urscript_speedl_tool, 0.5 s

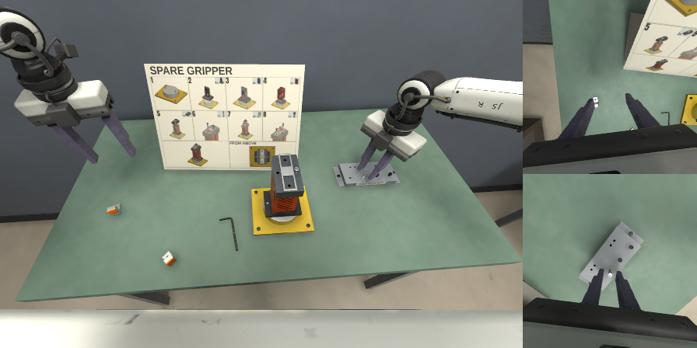R 307 505 374, 0 100 0, 56 0 -83, 28. L -352 388 338, 0 100 1, 97 0 24, 74. Base. Head 0 54. Camera 1357, 0 81 58, 100 0 0

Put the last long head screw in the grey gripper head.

speedl(in_tool([0.000, 0.000, 0.000, 0.00, 0.00, 0.00]), a=5) # right
rq_move(254) # right
speedl(in_tool([0.000, 0.000, 0.000, 0.00, 0.00, 0.00]), a=5) # left
rq_move(108) # left
set_base([0.000, 0.000, 0.000])
set_head([0.00, 0.00])
